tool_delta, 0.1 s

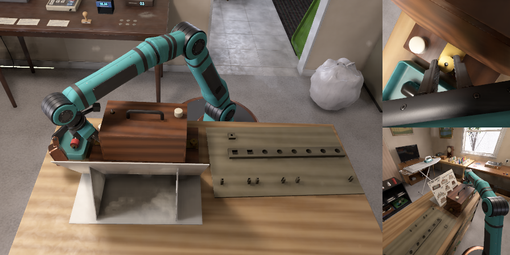R -302 906 804, 33 89 31, 68 0 -74, 25. Camera 954, 4 72 69, 100 -5 0

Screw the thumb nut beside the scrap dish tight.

R500498501472500554494
